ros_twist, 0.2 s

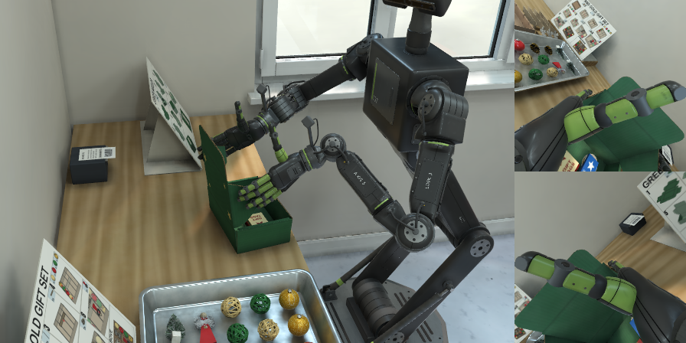R 557 29 1016, 46 83 -32, 79 -55 -28, 96, tips 122 2 32, 26 141 99, 5 143 112, -17 145 98, -41 127 80. L 506 123 1013, 67 -66 -33, -61 -75 27, 96, tips 122 -1 32, 26 -141 99, 6 -142 112, -18 -145 97, -38 -123 85. Base. Camera 802 1416 1791, -20 -84 -51, -98 22 2

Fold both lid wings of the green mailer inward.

right_twist: {linear: {x: 0.008, y: 0.013, z: 0.002}, angular: {x: -0.01, y: 0.01, z: -0.20}}
right_gripper: {position: 0.096}
right_thumb: {thumb_x: 0.000, thumb_y: 0.000, thumb_z: 0.000}
right_index: {index_x: 0.000, index_y: 0.000, index_z: 0.000}
right_middle: {middle_x: 0.000, middle_y: 0.000, middle_z: 0.000}
right_ring: {ring_x: 0.004, ring_y: 0.005, ring_z: 0.002}
right_little: {little_x: 0.000, little_y: -0.006, little_z: 0.006}
left_twist: {linear: {x: 0.020, y: -0.005, z: 0.001}, angular: {x: -0.02, y: -0.02, z: -0.11}}
left_gripper: {position: 0.096}
left_thumb: {thumb_x: 0.000, thumb_y: 0.000, thumb_z: 0.000}
left_index: {index_x: 0.000, index_y: 0.000, index_z: 0.000}
left_middle: {middle_x: 0.000, middle_y: 0.000, middle_z: 0.000}
left_ring: {ring_x: 0.000, ring_y: 0.000, ring_z: 0.000}
left_little: {little_x: 0.000, little_y: 0.000, little_z: 0.000}
cmd_vel: {linear: {x: 0.000, y: 0.000}, angular: {z: 0.00}}
